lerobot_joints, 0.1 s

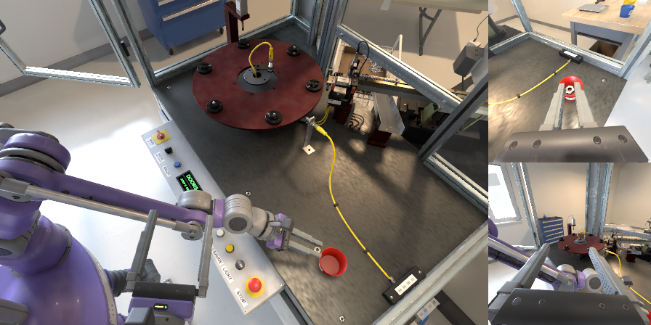R joints 39 -24 99 90 93 92, 338 -159 430, 59 80 -7, 79 -59 -14, 80. L joints -33 38 123 23 29 148, 586 -284 127, 57 -63 -52, -74 -67 0, 18. Torso joints 297. Camera 353 -355 849, 26 47 -84, 83 -55 -4
{"right_j1.pos": 39.4, "right_j2.pos": -24.1, "right_j3.pos": 99.0, "right_j4.pos": 90.2, "right_j5.pos": 92.8, "right_j6.pos": 92.3, "right_grip.pos": 100, "left_j1.pos": -32.6, "left_j2.pos": 37.7, "left_j3.pos": 122.7, "left_j4.pos": 23.5, "left_j5.pos": 29.0, "left_j6.pos": 147.7, "left_grip.pos": 23, "t1.pos": 297.0}

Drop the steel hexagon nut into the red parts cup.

{"right_j1.pos": 39.4, "right_j2.pos": -24.0, "right_j3.pos": 99.1, "right_j4.pos": 90.2, "right_j5.pos": 92.9, "right_j6.pos": 92.3, "right_grip.pos": 100, "left_j1.pos": -32.1, "left_j2.pos": 39.5, "left_j3.pos": 124.6, "left_j4.pos": 25.9, "left_j5.pos": 29.6, "left_j6.pos": 144.7, "left_grip.pos": 0, "t1.pos": 297.1}
